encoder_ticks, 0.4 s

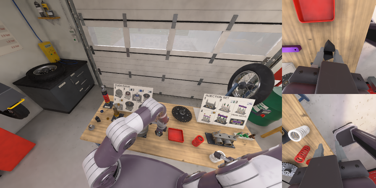R joints 60 14 32 121 0 13 47, 197 -421 180, 0 1 -100, -96 29 0, 40. L joints -36 48 29 78 0 24 -67, 406 -61 72, 0 0 -100, -98 22 0, 34. Torso joints 780. Base. Camera 22 15 880, 71 15 -69, 21 -98 0
2725,2208,2416,3429,2053,2191,2582,40,1641,2598,2383,2932,2046,2325,1291,34,780,0,0,2048

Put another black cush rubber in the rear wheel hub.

2725,2208,2416,3429,2053,2191,2581,40,1643,2590,2380,2936,2046,2334,1289,21,780,0,0,2048
